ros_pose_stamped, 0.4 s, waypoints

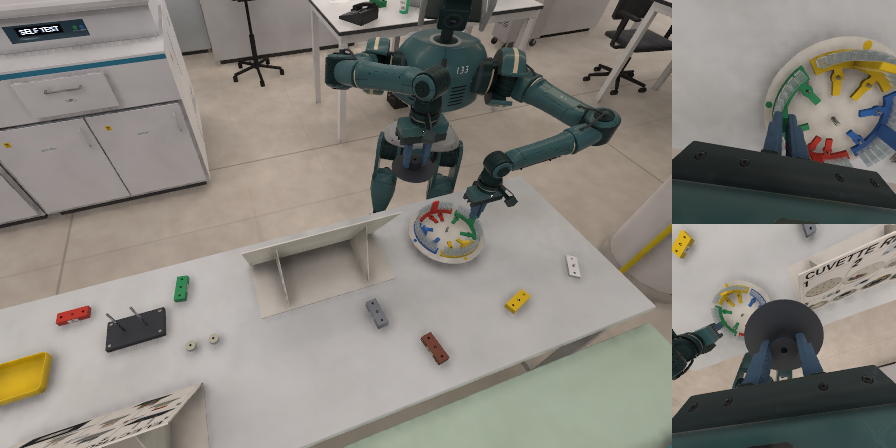R 516 -60 366, -1 0 -100, 35 -94 -1, 34. L 407 179 95, 0 0 -100, 49 -87 0, 7. Base. Camera 1249 -132 937, -64 -12 -76, -18 98 1
right_pose: {position: {x: 0.5162, y: -0.0602, z: 0.3661}, orientation: {x: -0.984, y: -0.180, z: 0.002, w: 0.002}}
right_gripper: {position: 0.0336}
left_pose: {position: {x: 0.4072, y: 0.1788, z: 0.0949}, orientation: {x: 0.967, y: 0.255, z: 0.002, w: 0.001}}
left_gripper: {position: 0.0067}
base: {forward: 0.0000, left: 0.0000, turn_left: 0.000}

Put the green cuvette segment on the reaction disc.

right_pose: {position: {x: 0.4998, y: -0.0194, z: 0.3029}, orientation: {x: -0.973, y: -0.233, z: 0.002, w: 0.001}}
right_gripper: {position: 0.0000}
left_pose: {position: {x: 0.4009, y: 0.1925, z: 0.1206}, orientation: {x: 0.967, y: 0.255, z: -0.002, w: 0.000}}
left_gripper: {position: 0.0337}
base: {forward: 0.0001, left: -0.0001, turn_left: 0.000}
